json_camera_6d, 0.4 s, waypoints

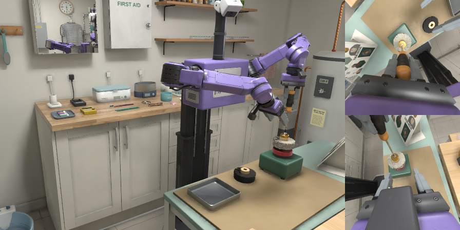R 453 19 1188, 57 58 59, 56 25 -79, 60. L 537 -64 1267, -3 96 29, -98 -9 20, 30. Base. Camera 657, 2 -96 -29
{"right": {"position": [0.453, 0.019, 1.188], "rotation": [0.601, -0.778, 0.184, 0.563, 0.249, -0.788], "gripper": 0.060}, "left": {"position": [0.537, -0.064, 1.267], "rotation": [-0.214, 0.276, -0.937, -0.977, -0.087, 0.197], "gripper": 0.030}, "base": [0.000, 0.000, 0.000]}

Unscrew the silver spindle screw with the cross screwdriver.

{"right": {"position": [0.453, 0.019, 1.188], "rotation": [0.601, -0.778, 0.184, 0.563, 0.249, -0.788], "gripper": 0.060}, "left": {"position": [0.537, -0.059, 1.268], "rotation": [-0.214, 0.276, -0.937, -0.976, -0.087, 0.198], "gripper": 0.021}, "base": [0.000, 0.000, 0.000]}
